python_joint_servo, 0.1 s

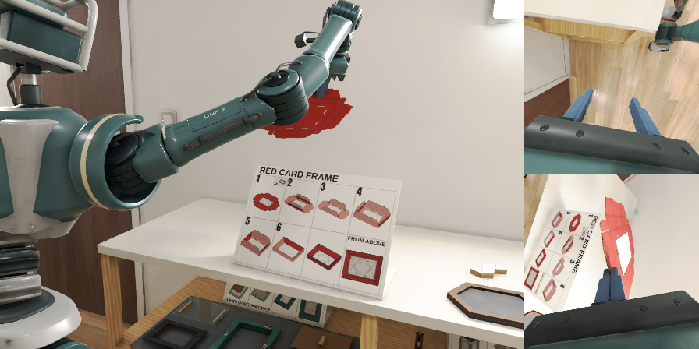R joints 131 56 -96 51 -64 97 -126, 529 -440 1286, 47 39 -79, 61 51 61, 1. L joints 97 70 -97 105 -89 87 -60, 439 362 952, 4 0 -100, -100 7 -4, 66. Torso joints 376. Base. Camera -499 -768 1287, 88 42 -21, 43 -90 1
right.servo_j([2.284, 0.981, -1.670, 0.892, -1.117, 1.699, -2.199])
right.gripper.move(0.001)
left.servo_j([1.692, 1.227, -1.689, 1.828, -1.552, 1.526, -1.041])
left.gripper.move(0.066)
torso.move(0.376)
base.move(0.000, 0.000, 0.000)

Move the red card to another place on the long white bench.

right.gripper.move(0.000)
base.move(0.006, 0.017, -0.023)
